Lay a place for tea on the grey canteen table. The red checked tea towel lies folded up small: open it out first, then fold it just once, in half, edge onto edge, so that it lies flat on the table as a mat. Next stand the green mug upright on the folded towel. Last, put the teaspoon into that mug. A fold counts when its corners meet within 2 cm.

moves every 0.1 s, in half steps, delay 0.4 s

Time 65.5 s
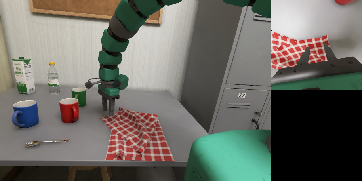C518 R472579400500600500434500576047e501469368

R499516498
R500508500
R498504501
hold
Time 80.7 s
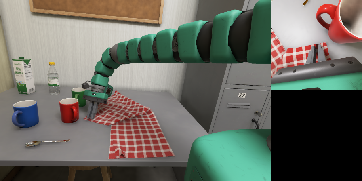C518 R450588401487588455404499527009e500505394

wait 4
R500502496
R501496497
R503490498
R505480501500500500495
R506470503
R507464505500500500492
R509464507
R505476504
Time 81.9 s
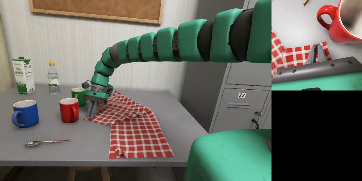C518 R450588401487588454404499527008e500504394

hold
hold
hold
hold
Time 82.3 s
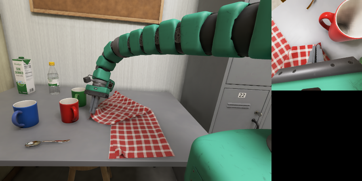C518 R452581403487588455404499527003e501497395

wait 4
Re492490498
Re485486495
hold
Re482488490
R499496498
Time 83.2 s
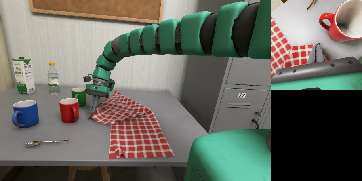C518 R452581403487588454404499527003e501497395

hold
hold
hold
hold
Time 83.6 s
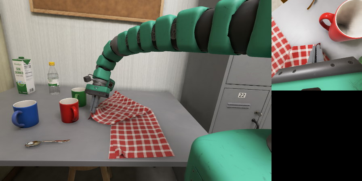C518 R452581403487588454404499527003e499495394

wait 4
R516486511506504499500
R531474526512508497500e464480438
R547462540516512495500e470466441
R571456549522516490500e491448441
R593444559530524487500
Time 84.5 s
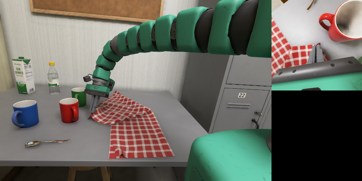C518 R452581403487588455404499527003e499495394

R585454550534528487500
R566462538532530488500
R542476531528526488500
R535480535526526489500
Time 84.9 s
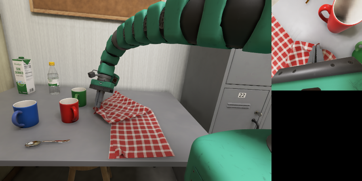C518 R458576411486592464406499533003e497489391

R539474535525526492500
R540474537525526492500
R542478536525526492500
R540478537525526492500e519482477
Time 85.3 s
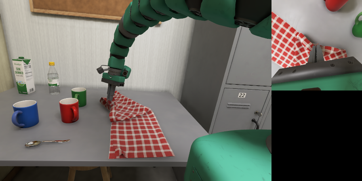C518 R471569420488598487415496552003e503473383

R539478535525526492500
R544480535522528494500
R549482541520528498500
R555484547516530504500e543492507
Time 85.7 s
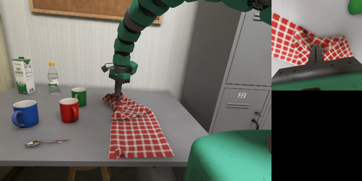C518 R479564428493599508426489566003e509465380

R558484547514532508500e553484522
R559486549513532511500e553490522
R561490548512534509500e546496519
R561494548513534511500e542504520
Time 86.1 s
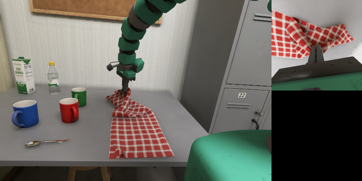C518 R489560437498597524440480578003e514463376

R557496550512532512500e540508516
R556496548513532514500e541508518
R553498548513530514500e538510517
R551498547514530515500e536510518
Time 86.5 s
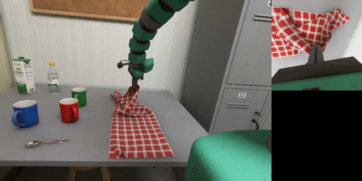C518 R502558448499594533463468587003e524461381

R551500547514530515500e532516516
R552504549514530515500e530520515
R552506549514530515500e526522517
R554510549512530516500
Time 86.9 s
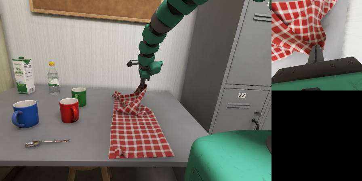C518 R513558458498591542487458590003e533462385

R555514551513530518500
R560520555514528520500
R563528556514528520500
R562530559514528520500
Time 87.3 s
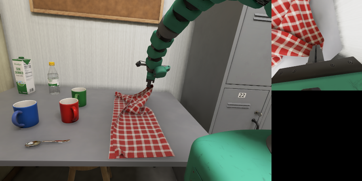C518 R525561469498587550513451586003e539466389

R561534557512528521500
R561536557514526520500
R557534554513524518500
R557542550511518515500
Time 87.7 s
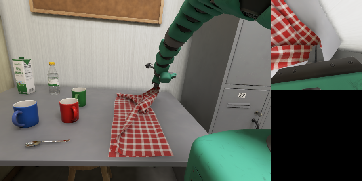C518 R537566481498581558538447576003e545473394

R557548550509510511500
R549552541504506507500e544562535
R537542532503504505500
R523522519502502503500
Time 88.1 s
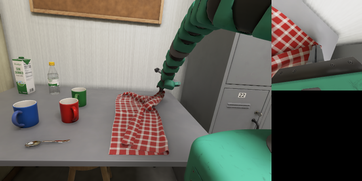C518 R550575493499576565559448562003e552484403

R507508505
R497496499
hold
hold
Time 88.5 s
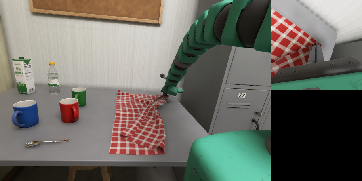C518 R560585502499574567564449557003e560496411

hold
hold
R499496498
hold
R499496498
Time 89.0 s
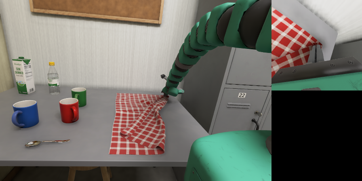C518 R560586502498574567564450557003e562497411

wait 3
R508480502
R517468509500502500500
R529476513
R533498513
R521514508
R504522500
R500516496
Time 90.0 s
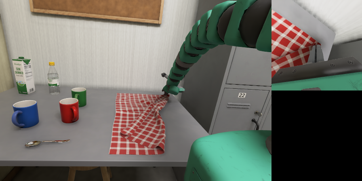C518 R562582503499574567565450557003e563495411

R500504496
hold
hold
hold
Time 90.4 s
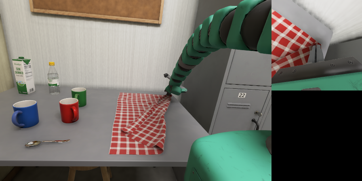C518 R566585505499575567565450557003e566498413

R499498498500500500524
hold
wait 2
R500498500500500500505
R499482498
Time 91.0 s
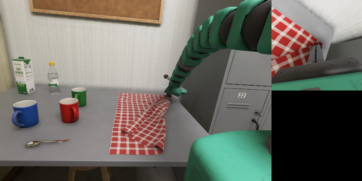C518 R566586504499574567565450557003e566499413

R499462498500500500505
R493444483499498498500
R481442467498492497500
R472456452491484493500
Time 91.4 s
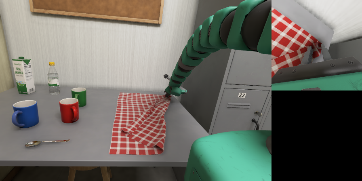C518 R566586504499574567565449557031e566499413

R470470446486478488500
R465482440482474485500
R462482434482472485500
R461482430484470484500
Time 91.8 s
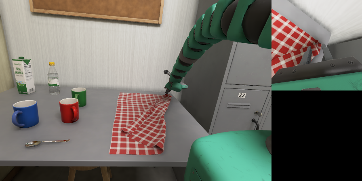C518 R564577501498575567563449559036e565488410

R458484425482470485500
R459482427482472485500
R458486425481472483500
R458484425482472485500
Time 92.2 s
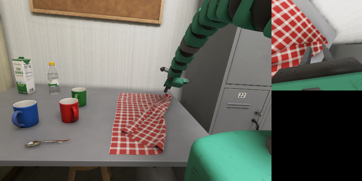C518 R557571489495581558546450574036e564476406

R460482424482472485500
R460486424482470485500
R459486427482470485500
R460490424482472485500
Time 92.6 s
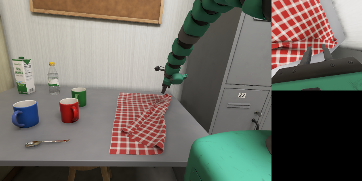C518 R548568473494588547523456587036e560465402

R459494422482470485497
R458498420484468489500
R454502418488466491500
R453506416491466493500
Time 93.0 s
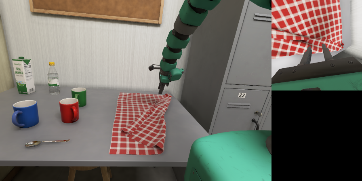C518 R540565458495594535500465594036e553456396

R452514414490466494500
R452516414490464494500
R453516416490464494500
R454518413490466494500
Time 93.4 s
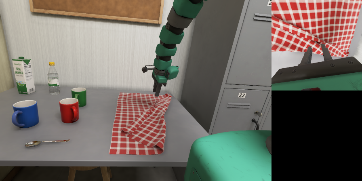C518 R531565441497597525475475594033e545451390

R451516417491466496500e469504479
R453516416491464496500e468504477
R455518415490464494500e463506476
R455518415490466494500e459508473
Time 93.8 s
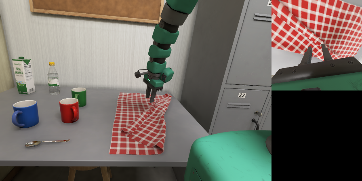C518 R521568423496598518451482585033e537450384

R453516416490466494497e458508471
R455516415491464493500
R455516415493464495500
R461516421491468496500
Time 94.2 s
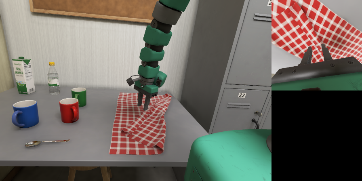C518 R511572405496599511430489571033e529451378

R465514432491472496500
R476508456494482497500
hold
hold
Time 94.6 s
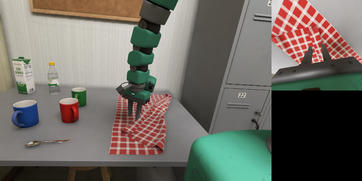C518 R501576388498600505414496551030e518452371

R502498499
hold
hold
R502500499
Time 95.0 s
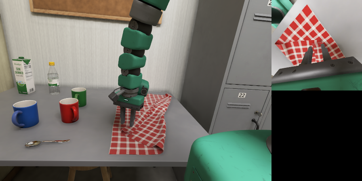C518 R496578378500600501408500539030e512454367

hold
hold
hold
R490508511500502500507
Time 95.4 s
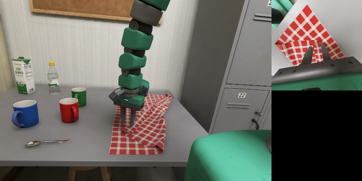C518 R496578378500600500408500539030e513454367

R481520518500504500510
R481530518500504500500
R488534512501504502500
R492534507
R497526502
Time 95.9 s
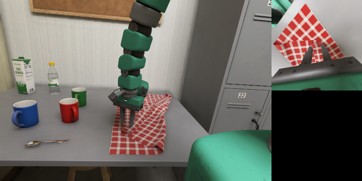C518 R495580380500600500408500540034e512455368

R497512499
hold
R500496500
hold
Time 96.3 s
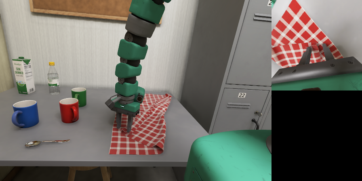C518 R493587382500600500409500542040e509463371

hold
hold
hold
R498498501
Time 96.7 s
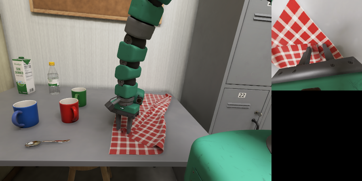C518 R493588382499600500409499542040e508464371

hold
hold
hold
R502496499500500500493
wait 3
R500498500500500500493
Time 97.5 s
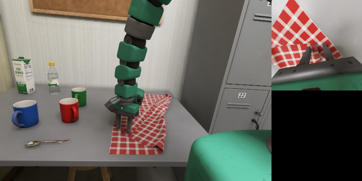C518 R492588382499600500409499542040e508464371

hold
R500498500500500500493
hold
R499498498500500500493
